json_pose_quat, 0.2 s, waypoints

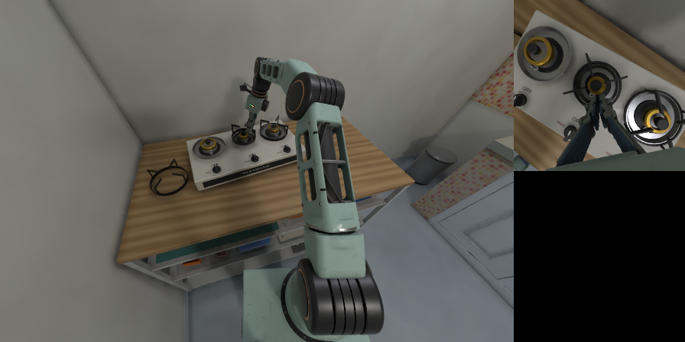R 708 142 1020, 10 22 -97, 91 -42 0, 3. Camera -2 133 1513, 66 -2 -75, -3 -100 0
{"arm": {"position": [0.708, 0.142, 1.020], "rotation": [0.066, -0.838, -0.532, -0.103], "gripper": 0.003}}

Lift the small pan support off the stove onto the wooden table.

{"arm": {"position": [0.707, 0.142, 1.054], "rotation": [0.067, -0.837, -0.532, -0.105], "gripper": 0.000}}
